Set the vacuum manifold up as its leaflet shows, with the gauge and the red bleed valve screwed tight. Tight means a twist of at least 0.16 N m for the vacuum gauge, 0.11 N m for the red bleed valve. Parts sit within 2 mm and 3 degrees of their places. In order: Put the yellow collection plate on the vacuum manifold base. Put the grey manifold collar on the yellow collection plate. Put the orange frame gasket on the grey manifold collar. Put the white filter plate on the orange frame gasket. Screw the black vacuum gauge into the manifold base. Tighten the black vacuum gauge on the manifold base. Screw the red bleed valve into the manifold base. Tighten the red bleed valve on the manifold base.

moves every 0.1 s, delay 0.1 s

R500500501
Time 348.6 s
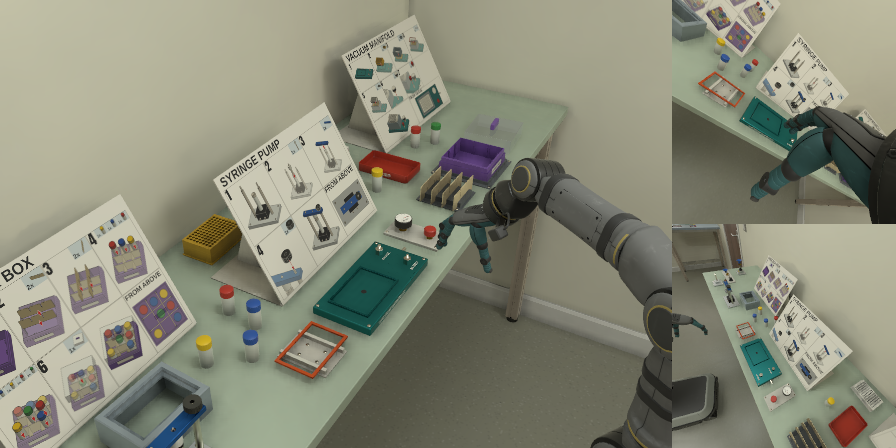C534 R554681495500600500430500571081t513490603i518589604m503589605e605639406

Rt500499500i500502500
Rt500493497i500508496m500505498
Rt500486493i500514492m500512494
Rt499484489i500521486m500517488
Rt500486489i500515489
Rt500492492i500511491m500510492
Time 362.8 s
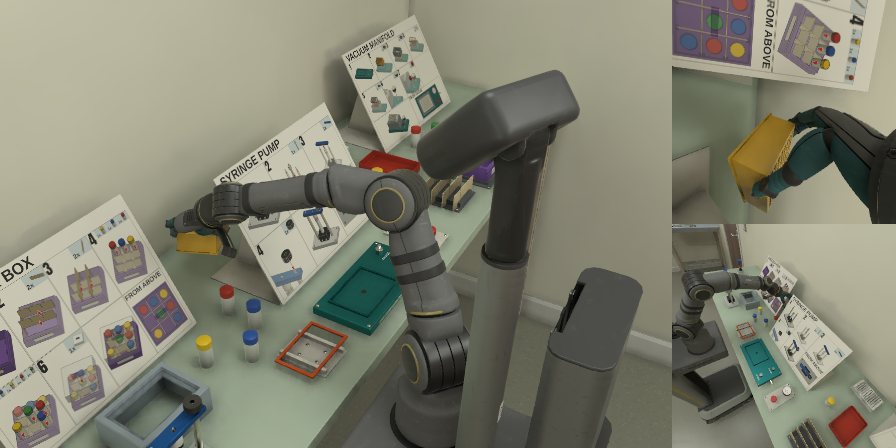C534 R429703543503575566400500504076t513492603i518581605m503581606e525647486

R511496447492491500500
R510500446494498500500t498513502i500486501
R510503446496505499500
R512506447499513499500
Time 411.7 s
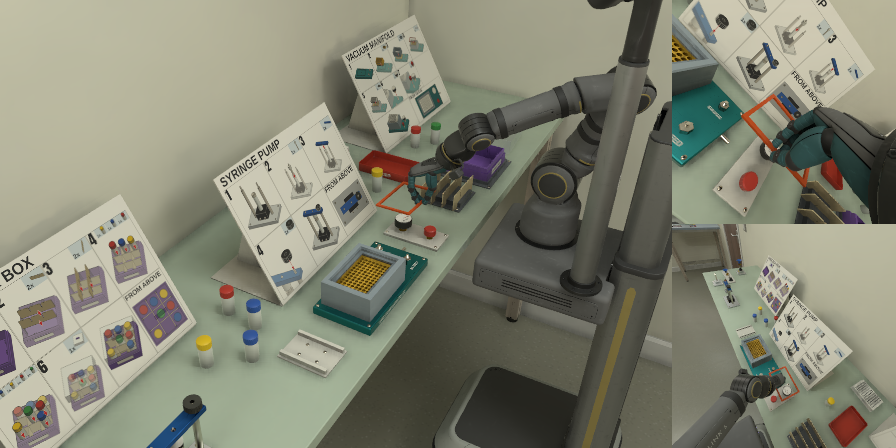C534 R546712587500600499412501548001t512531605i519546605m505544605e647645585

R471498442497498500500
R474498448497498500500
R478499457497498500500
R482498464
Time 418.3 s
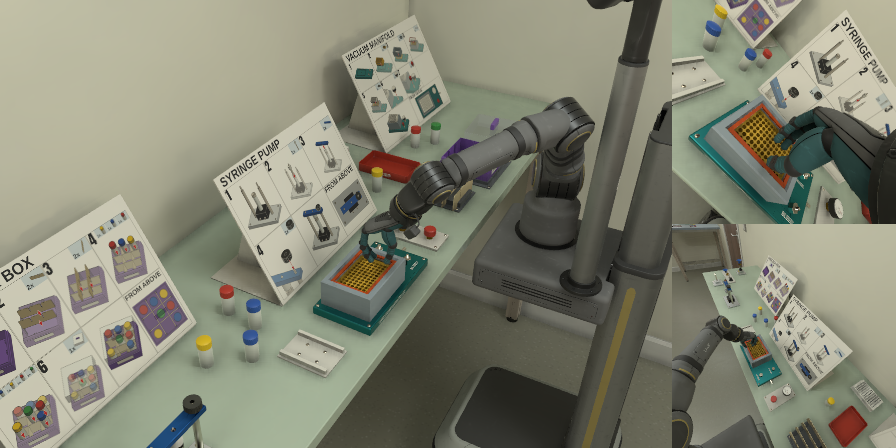C534 R521712534506600498411506545018t513524604i520554605m505555605e612653564

hold
hold
hold
hold
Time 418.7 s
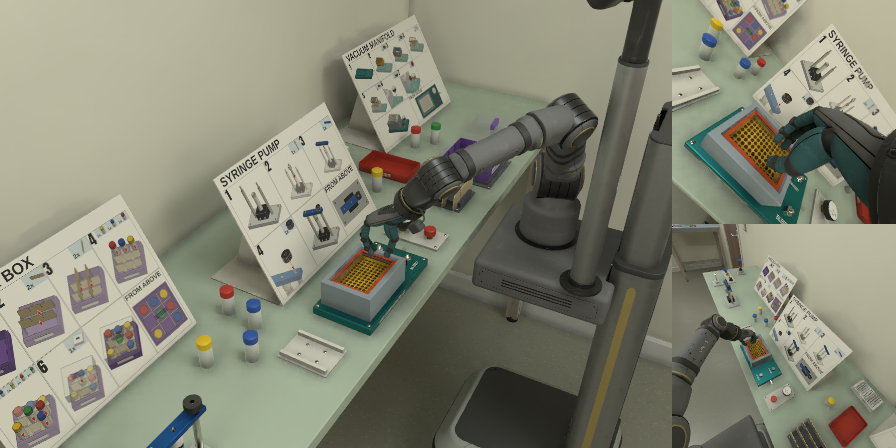C534 R521708534500600500411500545018t513524604i520554605m505555605e613652565

Rt500494501i501509501m500504500
Rt500476501i501528499m500518501
Rt500459494i499540493m500534497
Rt500455486i498542486m499545489
Rt499468485i497527488m498537486
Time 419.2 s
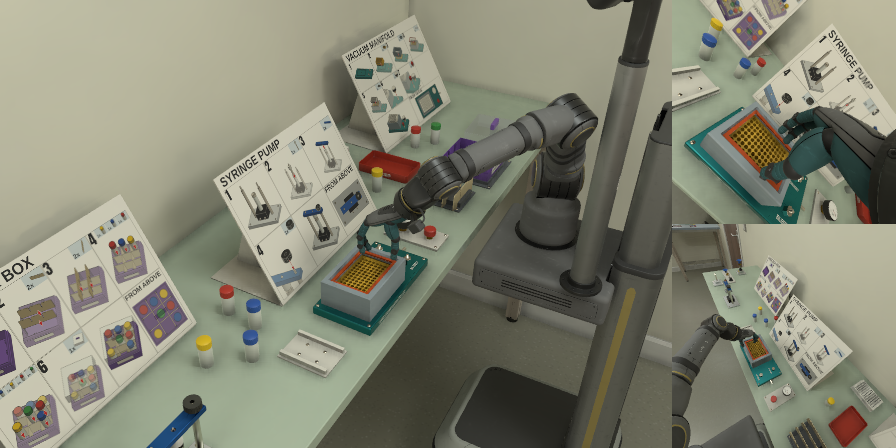C534 R521708534500600500411500545062t512502606i521580604m505573606e613652565

Rt500483488i498516490
Rm499509494
Rt501498497
R500499503t500502502i500496503m500497503
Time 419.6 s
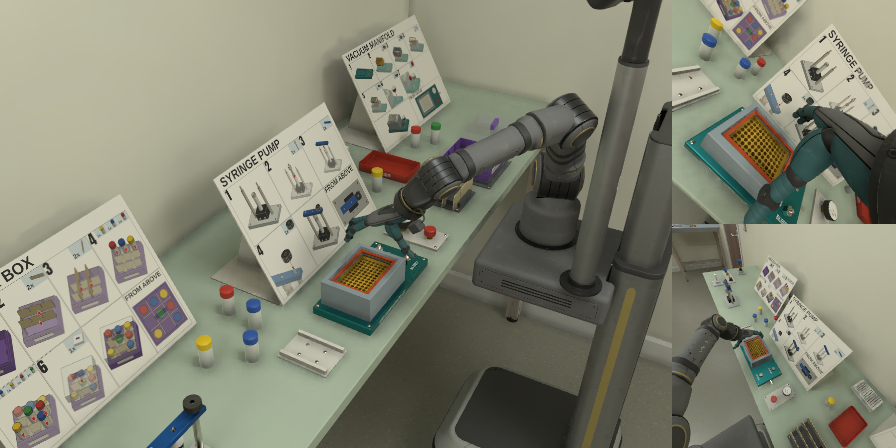C534 R521708534500600500411500545081t512469590i518609591m503609592e613652565

R502498513t500508507i500490508m500490508
R503497526t500511509i500488509m500487509
R506495545500501500500t500510507m500494504
R508494559i500494504m500494503
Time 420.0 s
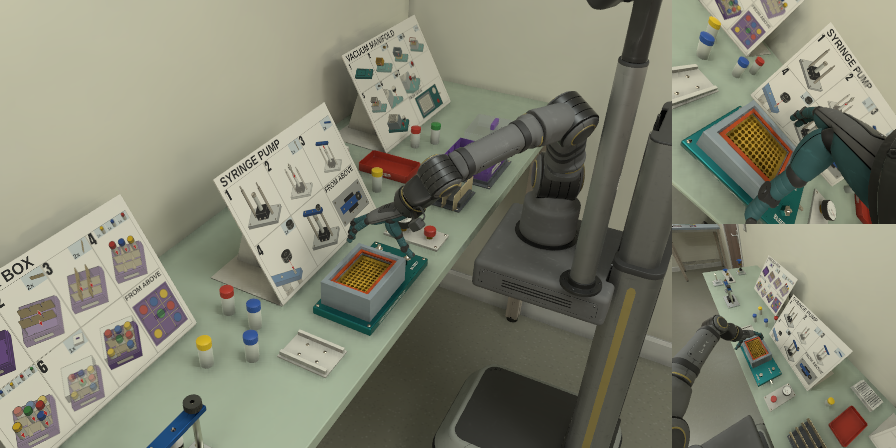C534 R521707537500600499411500545081t513476596i518602597m503601599e614651567

R509493569500502500500t500504502m500497502e513475548
R510494573t500498499i500497501m500498501e511476557
R510494575t500495497m500499501e507478568
R511495576501502499500t500501500e501484582
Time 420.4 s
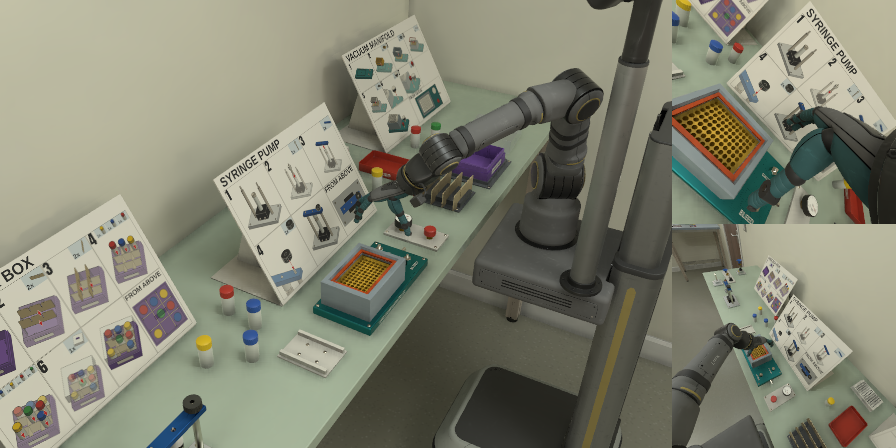C534 R523705555499600499411500546081t513482600i518595601m504596602e618643580

R511496575t500503501i500499501m500499500e496492594
R510496575501502499500t500507503i500496502m500497500e497502596
R510495576t500502501i500501500m499500500e503510588
R510493576500502500500t500502501i500499501m500499501e513515575
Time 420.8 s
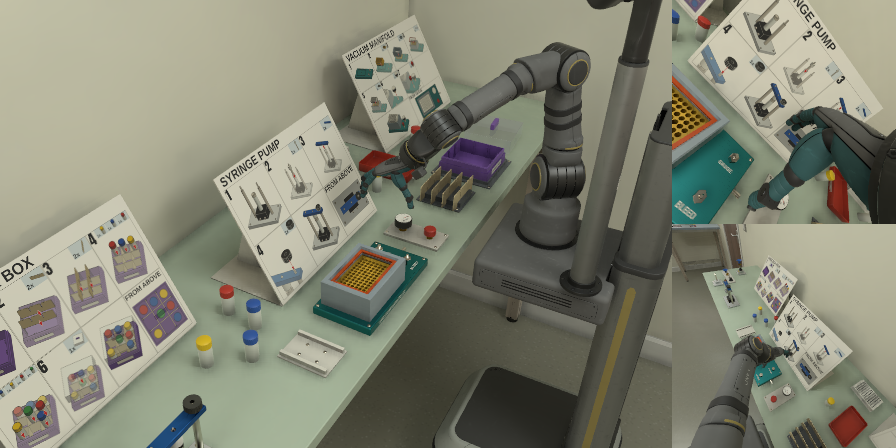C534 R527704578500600500412500547081t513483600i518593602m504595602e618640607

R510492576t500499500i500503499m500501500
R510492575500502500500
R509493575
R508495575501502500500m500501500
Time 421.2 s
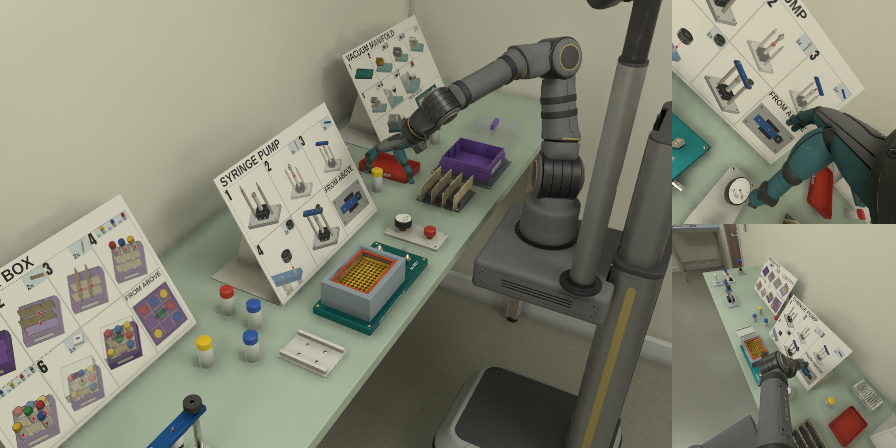C534 R529702601500600499413500549081t513484600i518595601m503595602e622645629

R503498575
R497502575501502500500
R487507573500502500500
R478512570500502500500
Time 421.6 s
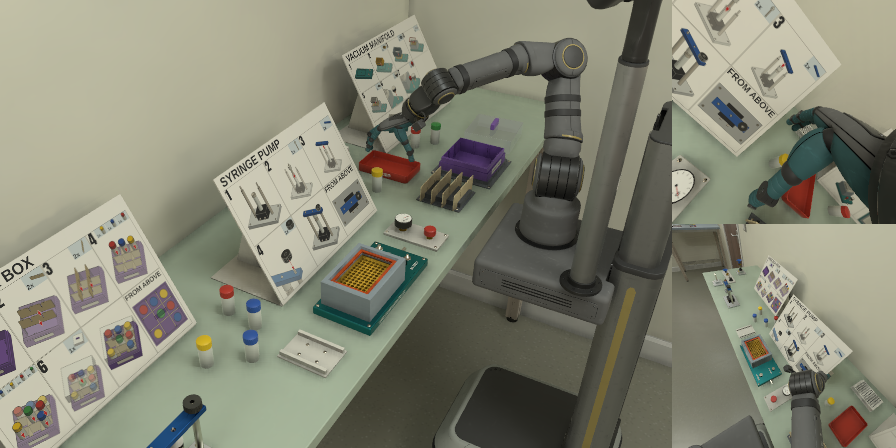C534 R530701624500600500413500550081t513484600i518595601m503596602e629650639

R470516566
R464519563501502500500e469513516
R460521561e463519519
R458522560501502500500e460524521
